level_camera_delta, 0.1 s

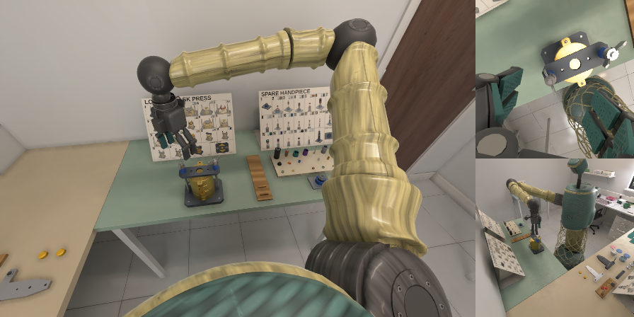R -194 404 467, 1 100 0, 85 0 -53, 90. Base. Head -33 44. Camera 1450, 0 70 72, 100 0 0

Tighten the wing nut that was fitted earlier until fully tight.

R526465495500500500499 B500500500 E501500
